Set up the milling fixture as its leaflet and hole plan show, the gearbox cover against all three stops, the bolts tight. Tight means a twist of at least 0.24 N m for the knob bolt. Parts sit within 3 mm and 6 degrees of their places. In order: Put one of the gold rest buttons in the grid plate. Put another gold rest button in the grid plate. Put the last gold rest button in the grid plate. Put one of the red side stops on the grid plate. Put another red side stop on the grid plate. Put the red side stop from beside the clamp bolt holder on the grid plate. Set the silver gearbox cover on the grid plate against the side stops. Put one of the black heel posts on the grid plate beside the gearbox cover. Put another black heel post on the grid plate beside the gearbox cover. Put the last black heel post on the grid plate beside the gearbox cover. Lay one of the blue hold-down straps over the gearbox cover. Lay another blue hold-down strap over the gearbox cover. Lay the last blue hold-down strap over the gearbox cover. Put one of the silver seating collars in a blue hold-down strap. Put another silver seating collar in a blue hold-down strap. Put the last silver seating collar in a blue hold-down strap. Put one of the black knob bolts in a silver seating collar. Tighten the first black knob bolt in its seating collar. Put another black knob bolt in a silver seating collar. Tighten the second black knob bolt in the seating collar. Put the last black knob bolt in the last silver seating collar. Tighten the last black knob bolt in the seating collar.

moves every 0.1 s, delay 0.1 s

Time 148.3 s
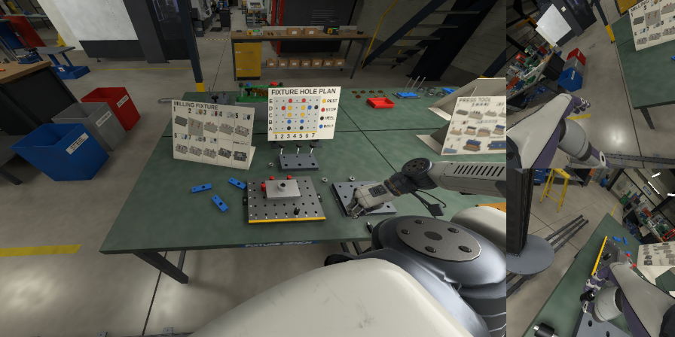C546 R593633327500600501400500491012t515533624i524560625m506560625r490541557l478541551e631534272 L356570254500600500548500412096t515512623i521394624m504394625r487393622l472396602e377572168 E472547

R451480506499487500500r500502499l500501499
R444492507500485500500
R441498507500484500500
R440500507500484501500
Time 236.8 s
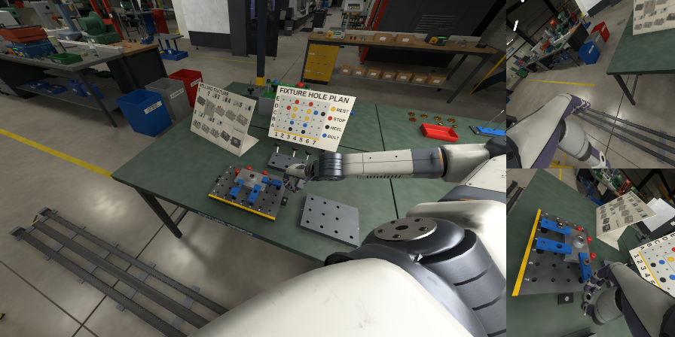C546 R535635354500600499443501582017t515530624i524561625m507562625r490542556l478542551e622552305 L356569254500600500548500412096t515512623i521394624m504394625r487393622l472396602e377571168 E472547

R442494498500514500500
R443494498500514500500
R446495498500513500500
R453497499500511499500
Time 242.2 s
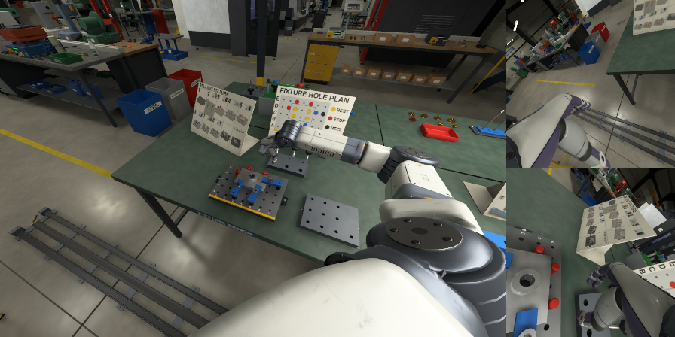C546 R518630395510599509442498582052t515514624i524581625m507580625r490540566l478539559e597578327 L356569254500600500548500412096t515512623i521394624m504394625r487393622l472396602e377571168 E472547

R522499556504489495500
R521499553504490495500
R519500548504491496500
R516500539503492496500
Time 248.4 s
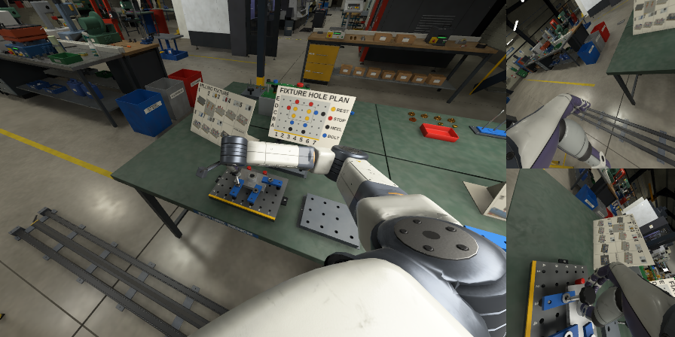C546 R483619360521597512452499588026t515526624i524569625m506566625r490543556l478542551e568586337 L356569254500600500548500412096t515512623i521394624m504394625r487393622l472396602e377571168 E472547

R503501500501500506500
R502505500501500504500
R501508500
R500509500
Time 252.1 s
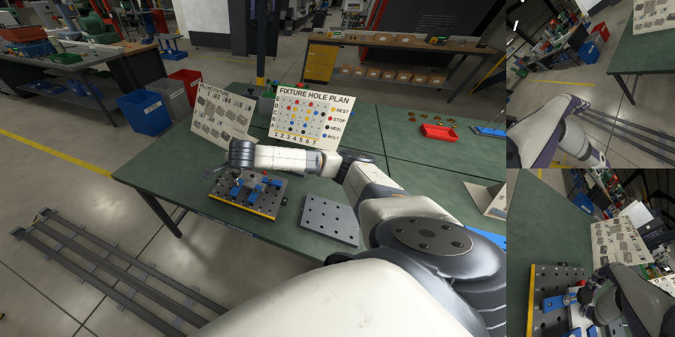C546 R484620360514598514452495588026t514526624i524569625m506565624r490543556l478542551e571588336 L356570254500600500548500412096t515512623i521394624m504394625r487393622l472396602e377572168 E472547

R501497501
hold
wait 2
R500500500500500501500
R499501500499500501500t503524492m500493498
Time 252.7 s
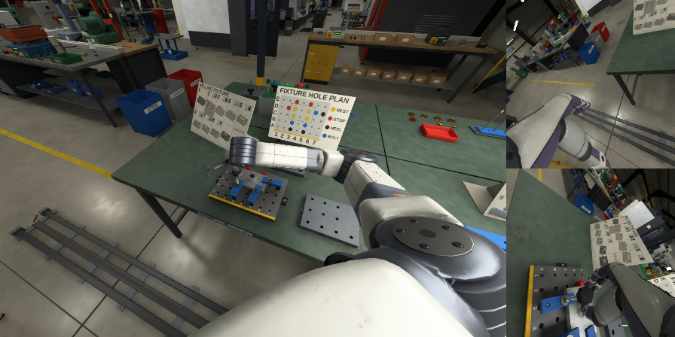C546 R484619361514598513453495588026t514526624i524569625m506565624r490543556l478542551e572587336 L356570254500600500548500412096t515512623i521394624m504394625r487393622l472396602e377572168 E472547

R500502500
R500503500
R500504500
R500506500
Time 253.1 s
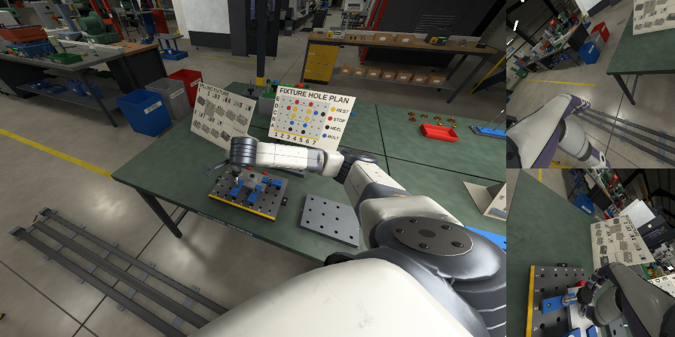C546 R484620361513598512453495588026t514526624i524569625m506565625r490543556l478542551e572587336 L356570254500600500548500412096t515512623i521394624m504394625r487393622l472396602e377572168 E472547

R500510500
R500514500
R500518500t504523493i498484495
R500520500
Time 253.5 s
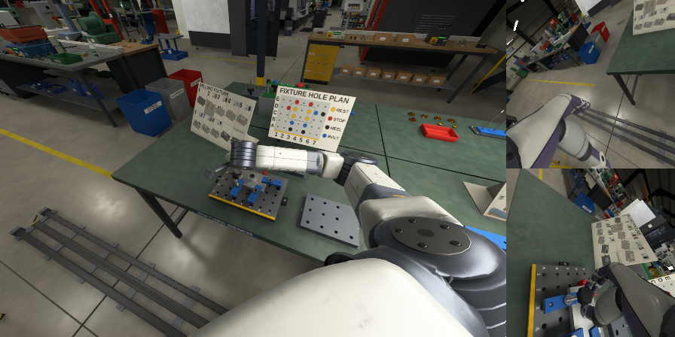C546 R484623361513598512453496588026t514526624i524569625m506565625r490543556l478542551e572589335 L356570254500600500548500412096t515512623i521394624m504394625r487393622l472396602e377572168 E472547

R500519499
R500515500
R500511500
R501508500
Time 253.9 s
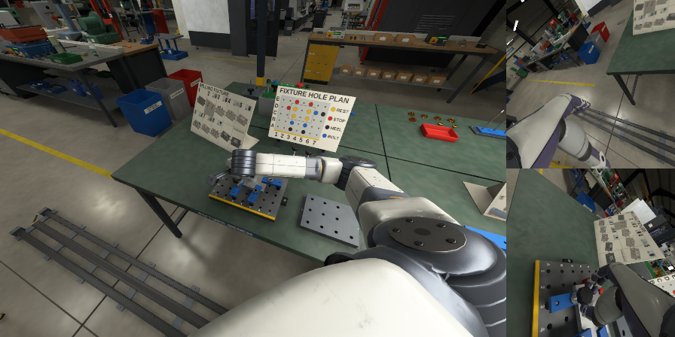C546 R484630361513598512453496588026t515526624i524569625m506565625r490543556l478542551e573591333 L356570254500600500548500412096t515512623i521394624m504394625r487393622l472396602e377572168 E472547

R500505500e501499501
R500503500
R500502500
hold
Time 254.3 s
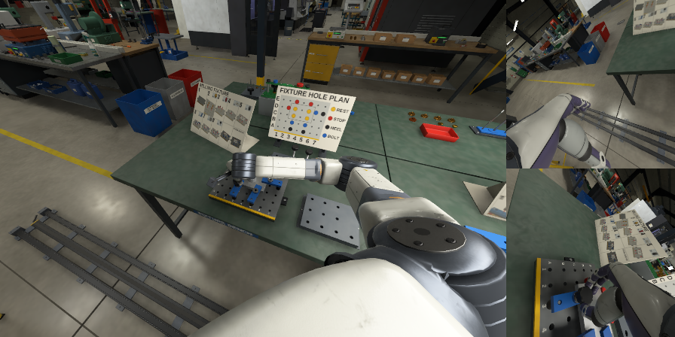C546 R484632361513598512453495588026t515526624i524569625m506565625r490543556l478542551e573591333 L356569254500600500548500412096t515512623i521394624m504394625r487393622l472396602e377571168 E472547

hold
Rt501511497i499492498m500497499
Rt500499500i500499500m500499500
Rt500498500i500502500m500502500
Rt500496500i500504500m500504500
Rt500491500i500509500m500511500r500499502l500499501
Ri500509500m500513500r501497503l500499504
Ri500503500m501508501r500498506l500499503
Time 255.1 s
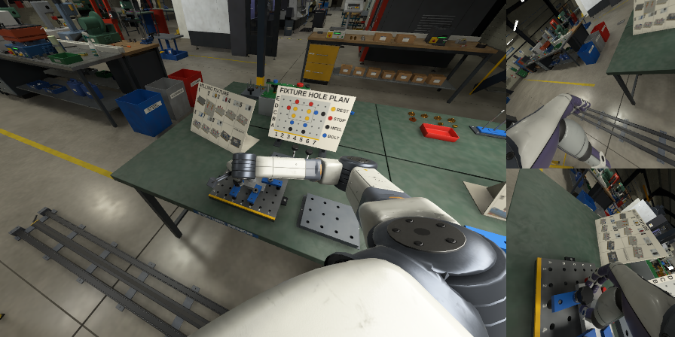C546 R484633361513598512453496588035t515522624i524574626m506570625r490543556l478541551e573591333 L356569254500600500548500412096t515512623i521394624m504394625r487393622l472396602e377571168 E472547

Rr500499504l501499505
R499494500499499501500t500500501
R499485500498498503500m500499500r500501504l500500503
R499480500495495505500l500500502
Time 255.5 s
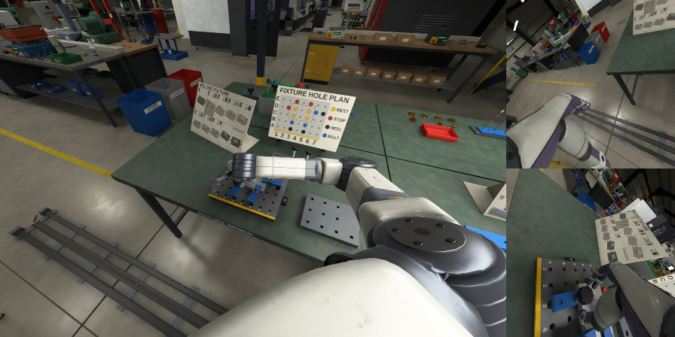C546 R484631360512599511452496588047t515516624i524578626m507578626r490541562l478540557e574591333 L356569254500600500548500412096t515512623i521394624m504394625r487393622l472396602e377571168 E472547

R499483501492493507500r500500502
R499489501491492508500r500500502
R499493501493493507500l501500501
R500501501496496504500r500499501
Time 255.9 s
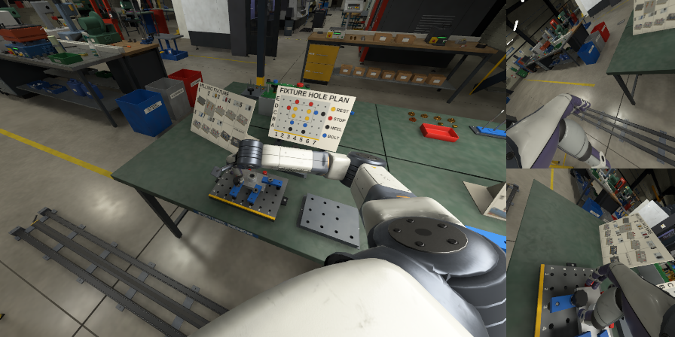C546 R483626360504600504446499584046t515516625i524577626m506577626r490541565l478540558e578588333 L356569254500600500548500412096t515512623i521394624m504394625r487393622l472396602e377571168 E472547

R500512501498498502500r500499501
R500520500l500499501
R500522500
R500516500
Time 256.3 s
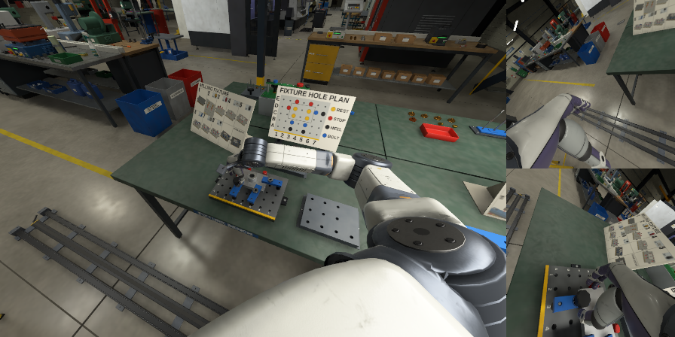C546 R483629360500600500442501582046t515516625i524577626m506577626r490540566l479540559e580589332 L356569254500600500548500412096t515512623i521394624m504394625r487393622l472396602e377571168 E472547

hold
hold
R499500500
hold
Rt500507500i500494500m500493500
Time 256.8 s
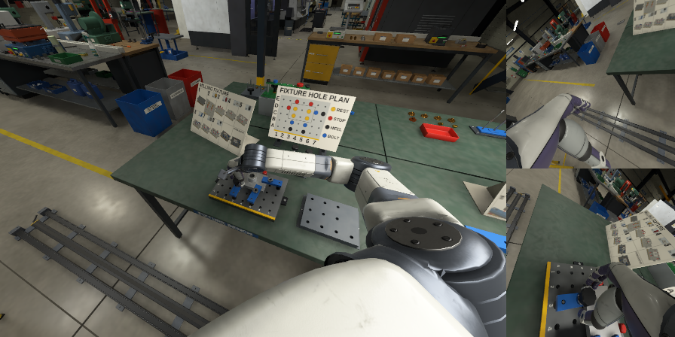C546 R483633361500600500442500582046t515516625i524577626m506577626r490540566l479539560e580590331 L356569254500600500548500412096t515512623i521394624m504394625r487393622l472396602e377571168 E472547

Rt500504499i500498499m500498499
R499500500500503500500t501516497i499492499m500492498r500501498l500501498
R499500500500519500500t500505500i500495500m500495500r500501500l501500500
R499500500500538500500t500498500i500496500m500496500e471515503
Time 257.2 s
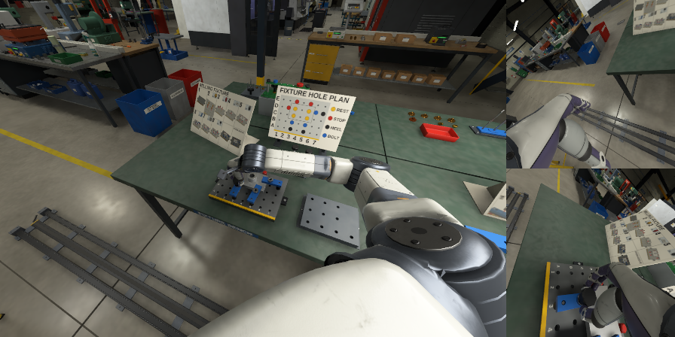C546 R483633360500600500445500583033t515524624i524572625m506571624r490540565l478539559e580590331 L356569254500600500548500412096t515512623i521394624m504394625r487393622l472396602e377571168 E472547

R499499500500550500500i500497501m500497501r500500501l500500501
R498500501500554500500t502508498i499497499m500497499
R499500500500554499500t502523494i499491498m500491497r500500497l500500498
R499501499500552499500t504535488i498485495m499485493l501500497e450502508
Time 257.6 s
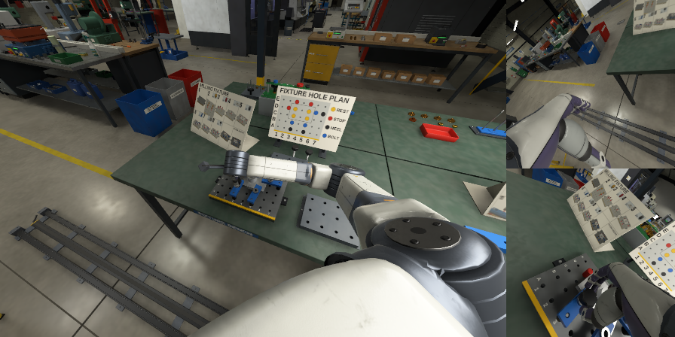C546 R482633361499600499512501599029t515524624i523567625m507569625r490541566l478539560e562600331 L356570254500600500548500412096t515512623i521394624m504394625r487393622l472396602e377572168 E472547

R499500499500546499500t504535487i498485495m499483493r500500497e462467525
R500500500500538499500i498484495m499481492r500500497l501501497e472442534
R501500500500534499500r500500497e475440530
R502500500500537499500l500500498e471448521
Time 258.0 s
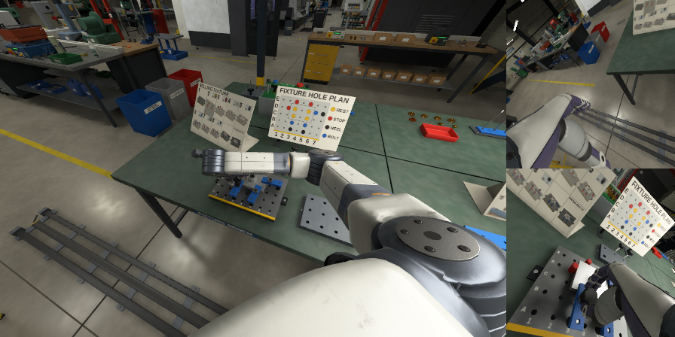C546 R482634360499600500557501582026t515527624i524567625m506569625r490541562l479540556e552590338 L356570254500600500548500412096t515512623i521394624m504394625r487393622l472396602e377572168 E472547

R501500500499544499500t503529490i498486496m499482494r500500497l500500498e467456514
R501499500499539500500t502521493i498489497m499486495l500500498e473468508
R501499499500522500500t502521494i498490497r500501497l500501498
R501500499500507500500t502522493i498489497l500501498
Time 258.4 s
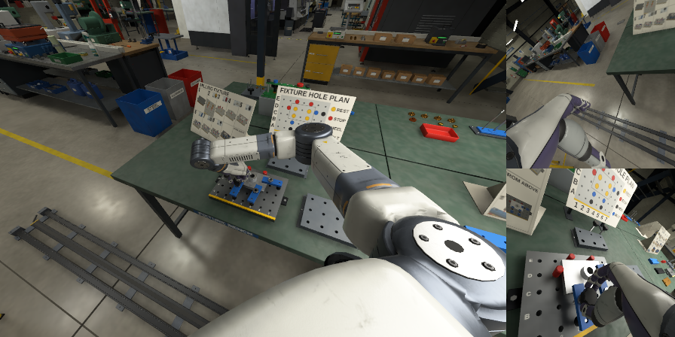C546 R483633361500600500590500543027t515526624i524567625m506569625r490541559l479540553e540571344 L356570254500600500548500412096t515512623i521394624m504394625r487393622l472396602e377571168 E472547

Rt501519494i499490497m500487495r500501498l500501498
Rt501522493i499489497m500487495
Rt500518495i499492498m500490497
Rt500505499i499498499m500497499l500500501e500496501
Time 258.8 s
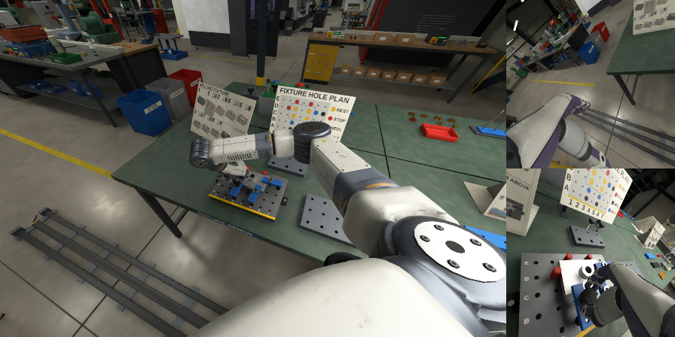C546 R482633361500600500591500542027t516526624i524567625m506569625r490541557l478541551e540571344 L356569254500600500548500412096t515512623i521394624m504394625r487393622l472396602e377572168 E472547

Rt500499500i499501500m500501500r500500501
Rt500497500i500504500m500503500
Rt500494500i500505500m500505500
Rt499492500i500508500m500508500r500499504l500500502
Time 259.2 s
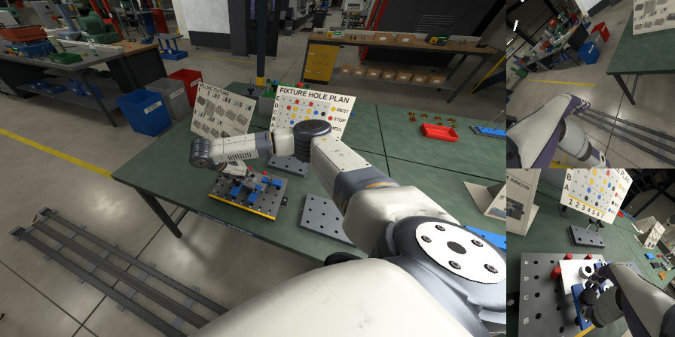C546 R482633361500600500591500542032t516523624i524570625m506571625r490541558l478541552e539570344 L356569254500600500548500412096t515512623i521394624m504394625r487393622l472396602e377571168 E472547

Ri500505500m500504500l501497503
Rt499497500l501498504
R500500500500495500500r500500502l500499502
R500500500500477500500r500500502l500500502e511489503
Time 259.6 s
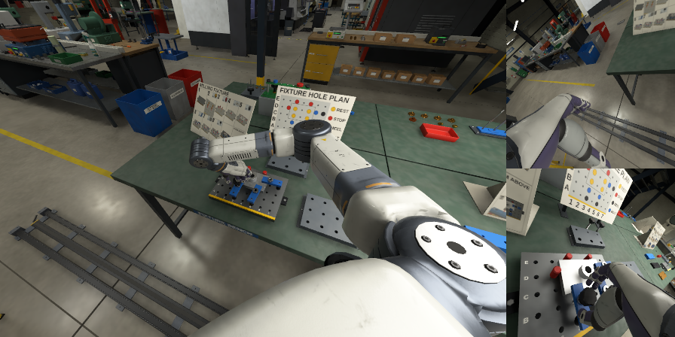C546 R482633360500600500590500544045t515517624i524576625m506577625r491540562l479539556e540570345 L356569254500600500548500412096t515512623i521394624m504394625r487393622l472396602e377571168 E472547

R500500500500457500500l500500502
R500500500500444500500r499500502
R501500500500442500500r499500502l500500502e540482502
R501499500500441500500r500500502
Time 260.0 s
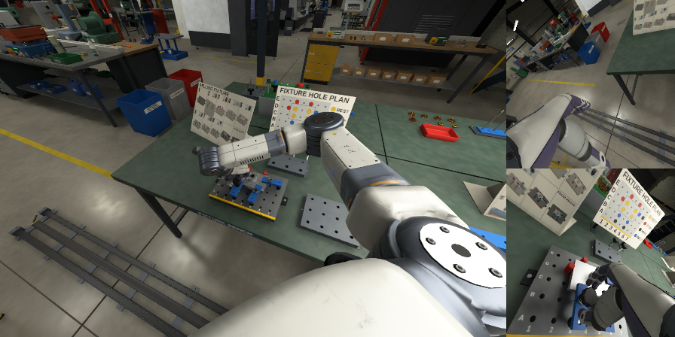C546 R482634361500600500555500584044t515517624i524576625m506576625r490540564l479539558e547566346 L356569254500600500548500412096t515512623i521394624m504394625r487393622l472396602e377572168 E472547

R500499500500442500500r500500502e547482497
R500500500500441500500
R500500500500441501500e550486490
R500500500499441501500
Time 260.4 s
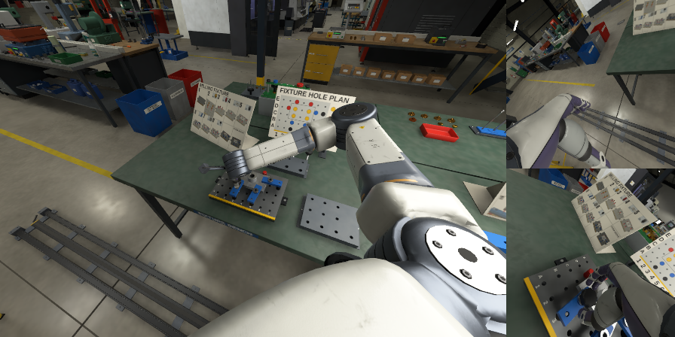C546 R482634360501600500480500598044t515517624i524576625m506576625r490540566l478539559e564559345 L356570254500600500548500412096t515512623i521394624m504394625r487393622l472396602e377572168 E472547

R500499500499444501500e536482490
R501500500500450501500
R500499501500456501500
R500499501499462501500
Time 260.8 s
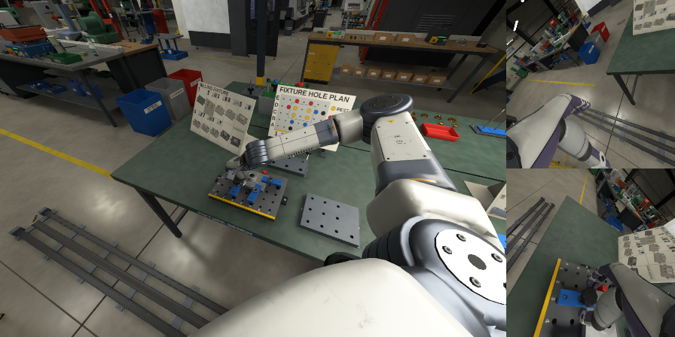C546 R483633360501600500417501556044t515517624i524576625m506576625r490540566l478539559e578551341 L356568254500600500548500412096t515512623i521394624m504394625r487393622l472396602e377571168 E472547

R499499502499466501500e495477501
R499499502500470501500
R499499502500473501500e498499501
R500500501500473500500e504521500
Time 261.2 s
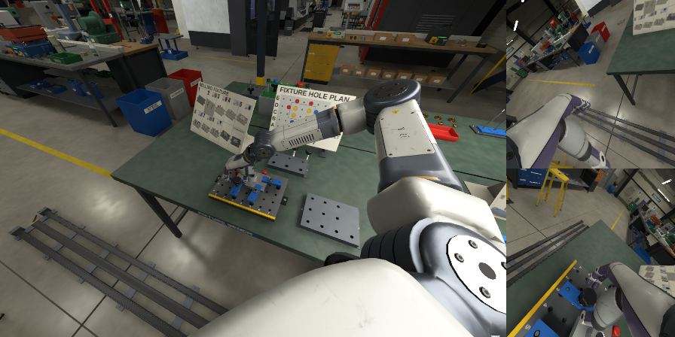C546 R482633360501600500402501522044t515517624i524576625m506576625r490540566l478539559e577545342 L356569254500600500548500412096t515512623i521394624m504394625r487393622l472396602e377571168 E472547

R500501500500468500500e506538498
R501500500500463500500e500543499
R501500500500458501500
R500500500500452500500
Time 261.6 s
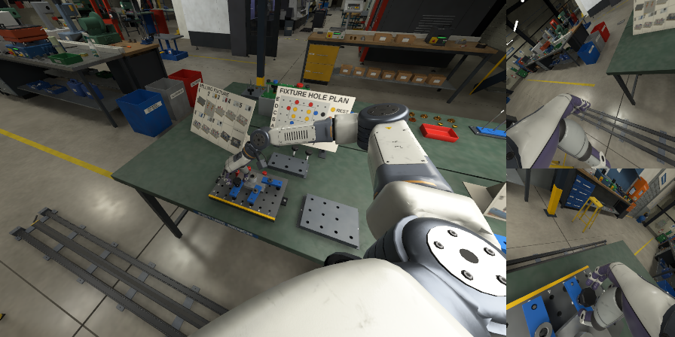C546 R482634361501600500402501480044t515517624i524576625m506576625r490540566l478539559e578557342 L356569254500600500548500412096t515512623i521394624m504394625r487393622l472396602e377571168 E472547

R499500500500446500500
R498500500500442500500e451510511
R499500500500441500500
R499500500500441500500e442501508
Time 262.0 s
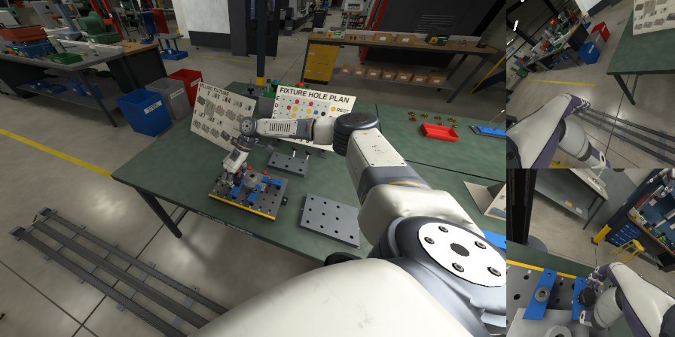C546 R482633360500600500438500421044t515517624i524576625m506576625r490540566l478539559e566565344 L356569254500600500548500412096t515512623i521394624m504394625r487393622l472396602e377571168 E472547

R500501500500440499500e440498505
R500500501501441499500e443492503
R500500501501445498500
R500499501501462498500
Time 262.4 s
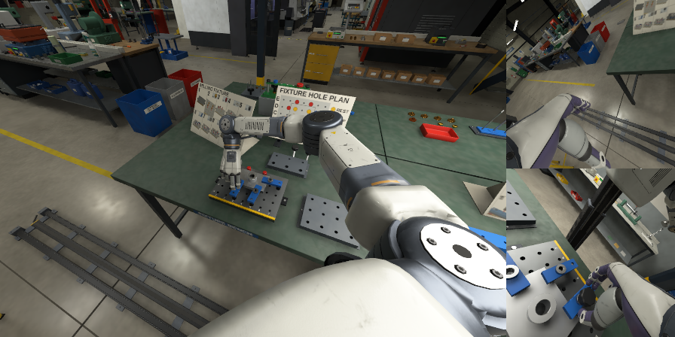C546 R482633360499600499519500402044t515517624i524576625m506576625r490540566l478539559e541564346 L356569254500600500548500412096t515512623i521394624m504394625r487393622l472396602e377571168 E472547

hold
R501500502501496499500
hold
hold
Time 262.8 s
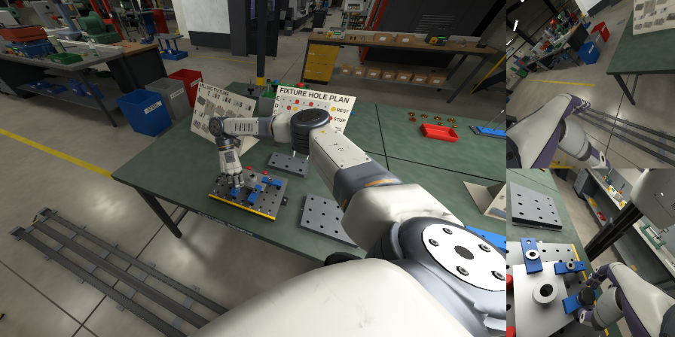C546 R482633360500600500534500406044t515517624i524576625m506576625r490540566l478539559e537564345 L356569254500600500548500412096t515512623i521394624m504394625r487393622l472396602e377571168 E472547

Rt500511500i500489500m500489500
R500500500t500508499i499497500m500496499r500500499
Rt500503500i500497500m500496500r500500501
Rt500499500i499500500m500498500
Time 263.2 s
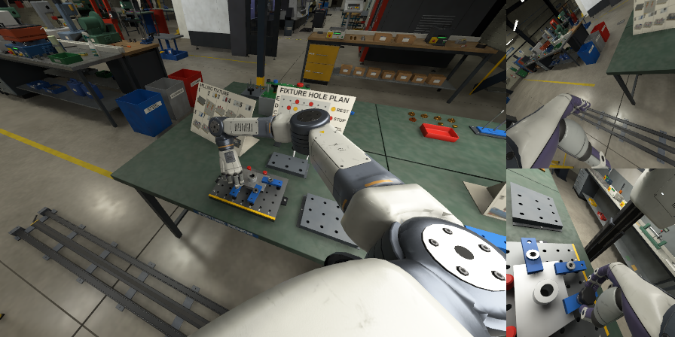C546 R482633361500600500534500406032t515524624i524571625m506570625r490540566l478539559e537564345 L356569254500600500548500412096t515512623i521394624m504394625r487393622l472396602e377571168 E472547

Rt501513497i499492499m500492498r500500499l501500499
Rt503527492i498485497m500486495r500500497l501500497
Rt504534487i498482495m500483493
Rr500500497
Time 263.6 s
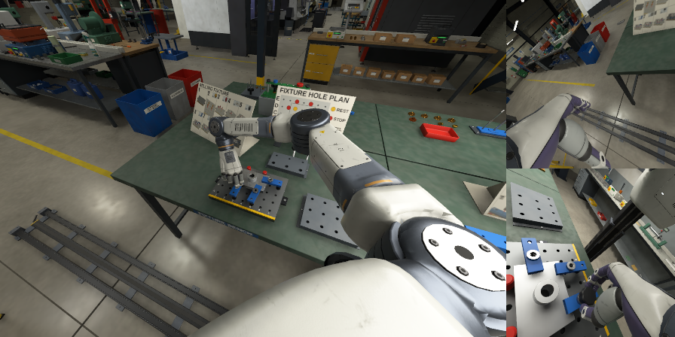C546 R482633361500600500534500406027t515526623i523569625m506568625r490540564l479539557e537564345 L356569254500600500548500412096t515512623i521394624m504394625r487393622l472396602e377571168 E472547

R500500500500511500500t503533487i498482494m499483493r500500497l501501498
R500500500501531500500l501501498e523500502
R500500500501549501500r500500497l501501498
R500500500500557501500r500500497l500500498e551500500
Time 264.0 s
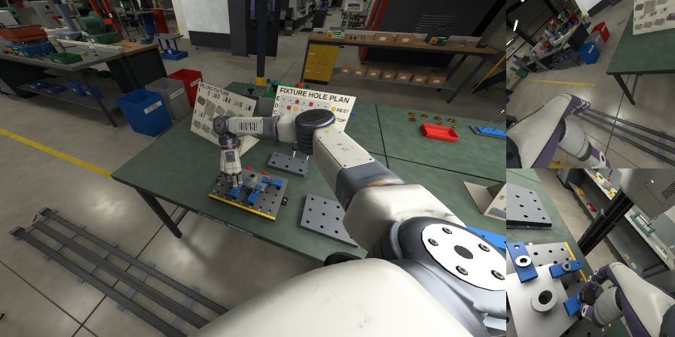C546 R483633361501600501501501400027t515526624i523568625m506567625r490540561l479540555e545564346 L356569254500600500548500412096t515512623i521394624m504394625r487393622l472396602e377572168 E472547

R500500500500558501500
R500500500500558500500t503531488i498484495m500485494r500501497l500500498e556495494
R500500499500558500500
R500500500500558501500t503530490i498484496l500501499
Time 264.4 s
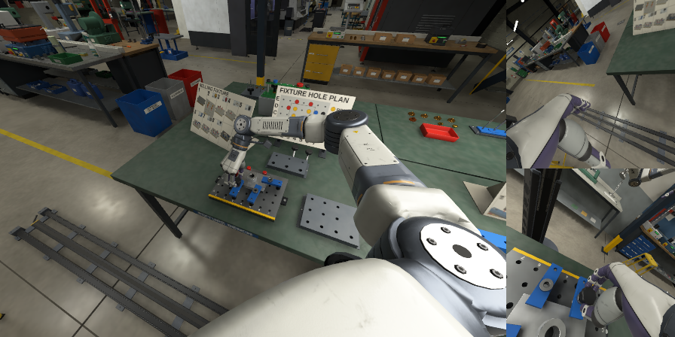C546 R482633361501600501439501421027t515526624i523568625m506567625r490540558l479540552e560564345 L356569254500600500548500412096t515512623i521394624m504394625r487393622l472396602e377572168 E472547

R499500500500554501500t503529490i498485496m500486495r500501499l500501499e543488489
R499500499500549501500
R499500500500543501500t503526491i499487496m499488495l500501499e519475495
R499500500500538501500t504524492i499489497m499489496r499501499
